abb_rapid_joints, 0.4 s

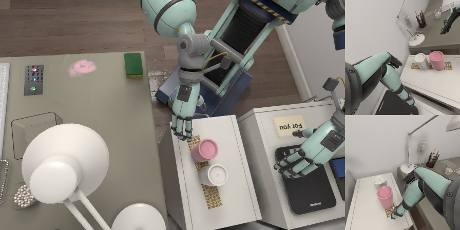R joints 94 22 -93 89 66 -49 81, 628 68 161, -5 48 -88, 99 12 1, 96, tips 15 -9 124, 21 102 125, 4 103 125, -13 102 122. L joints 56 50 -26 112 54 -102 34, 555 314 217, 0 0 -100, -100 0 0, 96, tips 15 12 123, 21 -106 124, 4 -106 125, -13 -107 122. Torso joints 282. Camera 849 45 718, -33 -7 -94, -58 80 14
T_ROB_R: MoveAbsJ [93.9,21.9,-93.4,89.1,66.2,-48.5,80.8], vmax, fine, tool0;
T_ROB_R: g_MoveTo 96.0;
T_ROB_R: Set_thumb [14.9,-8.5,124.0];
T_ROB_R: Set_index [21.0,102.4,125.3];
T_ROB_R: Set_middle [4.3,102.5,125.5];
T_ROB_R: Set_ring [-12.7,102.3,122.0];
T_ROB_L: MoveAbsJ [56.3,50.0,-25.7,112.3,53.9,-101.9,34.1], vmax, fine, tool0;
T_ROB_L: g_MoveTo 96.0;
T_ROB_L: Set_thumb [15.0,12.0,123.1];
T_ROB_L: Set_index [21.1,-105.6,124.2];
T_ROB_L: Set_middle [4.0,-106.2,125.3];
T_ROB_L: Set_ring [-12.6,-106.9,121.5];
Set_torso [282.3];

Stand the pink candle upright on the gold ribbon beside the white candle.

T_ROB_R: MoveAbsJ [94.6,24.0,-93.2,91.3,67.4,-49.2,80.2], vmax, fine, tool0;
T_ROB_R: Set_thumb [14.9,-8.8,124.6];
T_ROB_R: Set_index [20.8,103.4,125.6];
T_ROB_R: Set_middle [4.3,102.4,125.6];
T_ROB_R: Set_ring [-12.6,101.7,121.9];
T_ROB_L: MoveAbsJ [56.5,49.9,-25.8,112.3,53.9,-102.1,34.1], vmax, fine, tool0;
Set_torso [280.2];
